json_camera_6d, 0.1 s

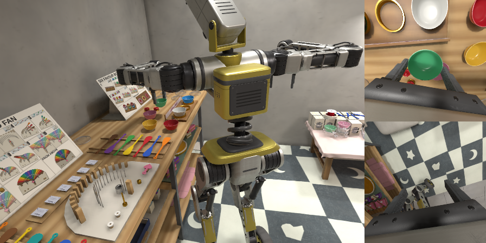R 549 -198 1205, 10 90 43, 92 9 -39, 95. L -139 -136 1352, 9 90 42, -54 40 -74, 83. Base. Camera 552, -9 -90 -43
{"right": {"position": [0.549, -0.198, 1.205], "rotation": [0.390, -0.431, 0.814, 0.916, 0.089, -0.391], "gripper": 0.095}, "left": {"position": [-0.139, -0.136, 1.352], "rotation": [0.837, 0.161, -0.524, -0.540, 0.403, -0.739], "gripper": 0.083}, "base": [0.000, 0.000, 0.000]}

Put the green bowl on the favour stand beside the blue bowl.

{"right": {"position": [0.549, -0.198, 1.205], "rotation": [0.389, -0.431, 0.814, 0.916, 0.089, -0.391], "gripper": 0.095}, "left": {"position": [-0.093, -0.152, 1.364], "rotation": [0.837, 0.159, -0.523, -0.539, 0.405, -0.739], "gripper": 0.079}, "base": [0.000, 0.000, 0.000]}
